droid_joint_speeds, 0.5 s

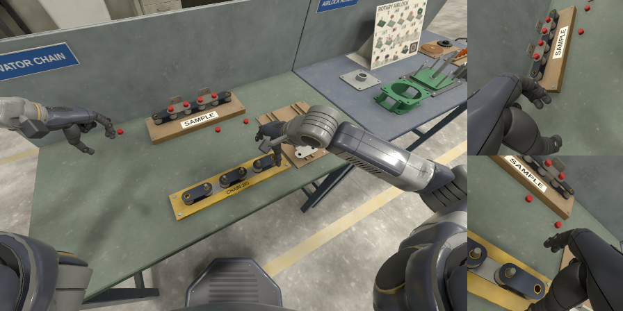R joints 50 70 -86 114 49 -72 38, 469 -112 959, 2 -3 -100, 90 43 0, 96, tips 15 -10 124, 24 104 125, 6 105 125, -10 40 66, -22 39 59. L joints 92 88 -78 103 100 -66 -15, 433 369 1042, 0 0 -100, -90 43 0, 49, tips 15 -15 124, 24 -79 126, 6 -79 126, -10 -40 66, -21 -39 60. Torso joints 584. Base. Head 0 54. Camera 106 1 1435, 58 0 -81, 0 -100 0

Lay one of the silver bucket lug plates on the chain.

[-0.01, 0.11, 0.13, -0.46, 0.34, 0.19, -0.45, 0.50, 0.000, 0.038, 0.001, 0.000, -0.038, 0.001, -0.001, -0.036, 0.000, 0.000, 0.000, 0.000, 0.000, 0.000, 0.000, 0.00, 0.00, 0.00, 0.00, 0.00, 0.00, 0.00, 0.49, 0.000, 0.000, 0.000, 0.000, 0.000, 0.000, 0.000, 0.000, 0.000, 0.000, 0.000, 0.000, 0.000, 0.000, 0.000, 0.001, 0.000, 0.000, 0.000, 0.00, 0.00]
